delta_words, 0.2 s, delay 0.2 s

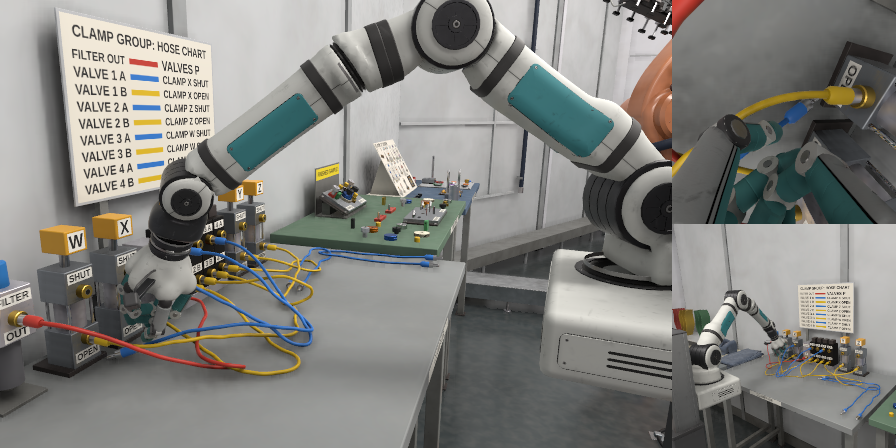R -298 334 749, -37 90 22, -44 -38 81, 23, tips 0 -16 147, -20 6 93, 16 22 147, -9 13 146, 12 4 124. Base. Camera 393, 0 22 98, 100 -1 0

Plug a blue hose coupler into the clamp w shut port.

R left 3 down 6 away 1 tipaway 0t500500500i500500500m500500500r500500500l500500500
